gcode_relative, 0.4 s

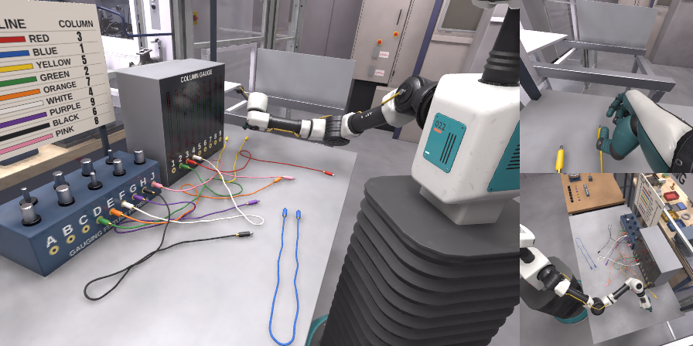R 392 -721 62, 34 -40 -85, -70 -71 5, 10, tips 17 29 107, 18 65 107, 6 43 74, -10 41 66, -21 39 60. Base. Camera 587 496 515, -19 -86 -48, -98 17 8

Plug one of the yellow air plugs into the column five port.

G91 G1 X-3.8 Y21.8 Z0.0 A0.8 B-1.6 C-15.3 S10.0
